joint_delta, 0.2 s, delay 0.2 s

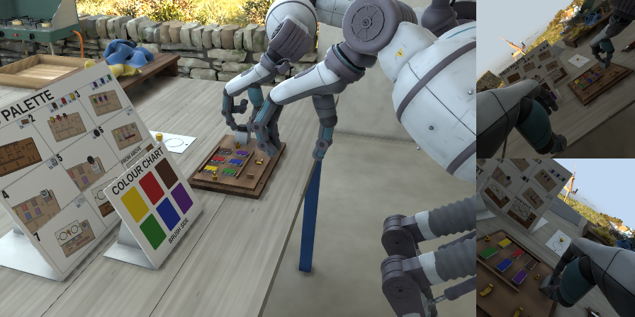R joints 135 22 -93 123 60 -90 97, 621 115 72, 0 0 -100, 100 9 0, 13, tips 23 35 153, 24 80 154, 9 56 87. L joints -24 69 95 142 93 -86 27, 421 443 192, -1 0 -100, -100 9 1, 59, tips 21 -18 153, 30 -98 155, 6 -98 155. Torso joints 272. Base. Camera 315 1128 540, 26 -84 -48, -95 -30 -1

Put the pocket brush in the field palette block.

R500500500500500500500507t500497500i499505500m500499503 L500500500500500500500501t500500500i500500500m500500500 B500500500
